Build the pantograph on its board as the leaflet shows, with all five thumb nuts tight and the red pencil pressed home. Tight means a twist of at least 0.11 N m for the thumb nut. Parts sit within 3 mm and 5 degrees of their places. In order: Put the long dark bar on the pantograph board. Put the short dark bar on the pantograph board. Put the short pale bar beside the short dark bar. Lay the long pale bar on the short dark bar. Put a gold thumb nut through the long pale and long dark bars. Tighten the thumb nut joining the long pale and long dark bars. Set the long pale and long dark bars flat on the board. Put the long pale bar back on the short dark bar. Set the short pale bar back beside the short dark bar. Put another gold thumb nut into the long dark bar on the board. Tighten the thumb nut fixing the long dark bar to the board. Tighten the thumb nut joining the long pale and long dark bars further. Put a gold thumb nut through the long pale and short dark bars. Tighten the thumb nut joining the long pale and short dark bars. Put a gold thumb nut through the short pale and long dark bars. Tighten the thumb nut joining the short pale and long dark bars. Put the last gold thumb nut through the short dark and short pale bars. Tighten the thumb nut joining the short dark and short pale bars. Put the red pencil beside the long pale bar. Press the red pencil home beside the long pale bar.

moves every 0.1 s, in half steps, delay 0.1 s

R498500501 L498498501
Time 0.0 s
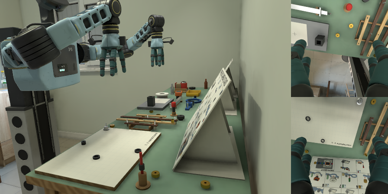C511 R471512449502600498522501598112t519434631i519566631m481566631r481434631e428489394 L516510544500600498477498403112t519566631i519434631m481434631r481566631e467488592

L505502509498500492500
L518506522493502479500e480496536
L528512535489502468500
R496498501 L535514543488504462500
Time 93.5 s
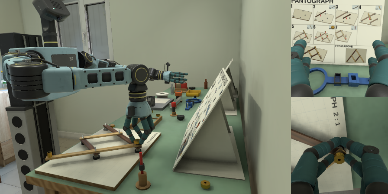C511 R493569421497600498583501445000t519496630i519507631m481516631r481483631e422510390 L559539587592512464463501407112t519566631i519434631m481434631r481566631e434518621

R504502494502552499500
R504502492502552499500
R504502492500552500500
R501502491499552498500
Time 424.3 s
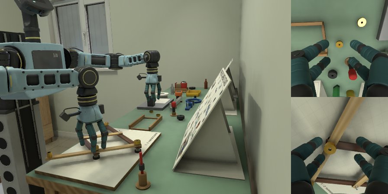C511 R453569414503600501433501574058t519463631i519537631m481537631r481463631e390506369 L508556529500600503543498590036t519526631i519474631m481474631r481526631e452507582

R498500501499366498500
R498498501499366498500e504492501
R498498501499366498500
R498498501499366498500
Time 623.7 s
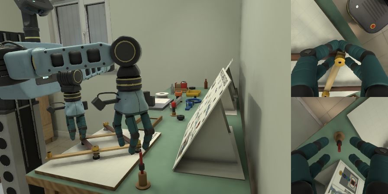C511 R490552373503600500447502585035t519474631i519526631m481526631r481473631e414500382 L434568436498600502454497589000t518504631i519493631m481484631r481517631e449504511

L495500510498550501500
L497500509500550500500
L497500509500550500500
L497500509500550500500
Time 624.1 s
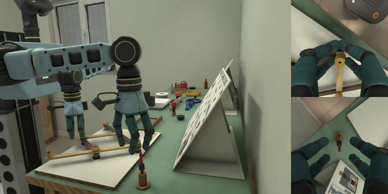C511 R490552373503600500447502585035t519474631i519526631m481526631r481473631e414500382 L433568437499600502482498598000t518504631i519493631m481484631r481517631e450503512

L497500509500546500500
L499500509500532500500
hold
hold
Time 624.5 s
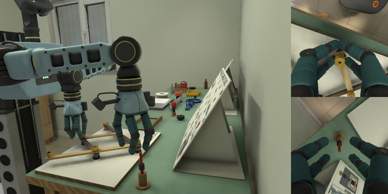C511 R490552373503600500447502585035t519474631i519526631m481526631r481473631e414500382 L432568438500600502506498600000t518504631i519493631m481484631r481517631e451503513

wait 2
Lt500493496i500512494m500514495r500486495
Lt500504499i500500498m500505498r500495498
Lt500517501i500487500m500494500r500504500
Lt500520501i500482501m500491501r500508501
Lm500491500r500508500
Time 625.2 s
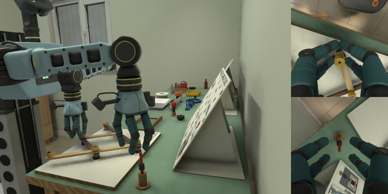C511 R490552373503600500447502585035t519474631i519526631m481526631r481473631e414500382 L432568438500600502507498600003t518510630i519491630m481483631r481518630e451503513

Lm500494500r500505500
Lm500498500r500502500
hold
L499498504t500511500i500488500m500489500r500511500
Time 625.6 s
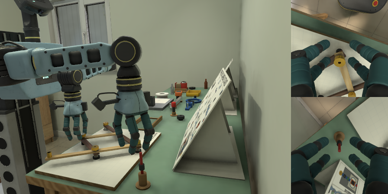C511 R490552373503600500447502585035t519474631i519526631m481526631r481473631e414500382 L432568438500600502507498600034t518525631i519475631m481475631r481525631e451503513

L502494508t500512500i500488500m500488500r500512500
L503494510500478500500
L502494508500434500500
L499498504500394500500
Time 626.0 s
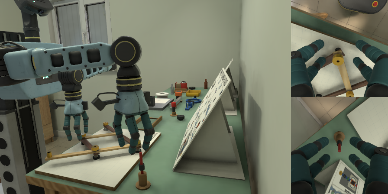C511 R490552373503600500447502585035t519474631i519526631m481526631r481473631e414500382 L433567439500600502504498600055t518536631i519465631m481465631r481535631e451503514

L499498503500372500500
L499500503498366501500
L499498503497364499500
L499498503497364499500
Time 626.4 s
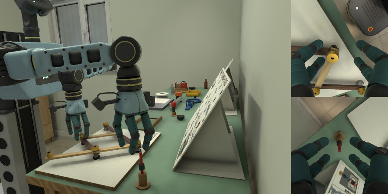C511 R490552373503600500447502585035t519474631i519526631m481526631r481473631e414500382 L434567440498600501442498581057t518537631i519464631m481463631r481537631e452503514

L497498503499362498500e498512501
L497500503498362501500
L497500503498362501500
L499500503498364501500
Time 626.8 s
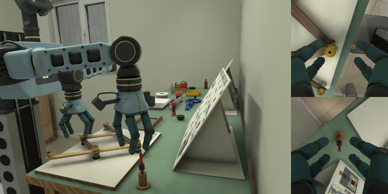C511 R490552373503600500447502585035t519474631i519526631m481526631r481473631e414499382 L433567441498600499400498505057t518537631i519464631m481463631r481537631e452504514

L499500503499364498500
L499500503499364498500
L499500503499364498500
L499498503498364501500
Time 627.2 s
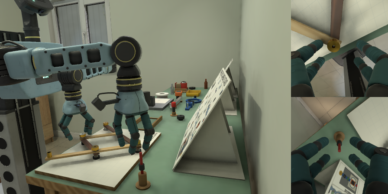C511 R490552373503600500447502585035t519474631i519526631m481526631r481473631e414499382 L432567442500600498427499432057t518537631i519464631m481463631r481537631e451506514

L499498503498364501500
L499498503498362501500
L499500503499362498500
L499500503499362498500
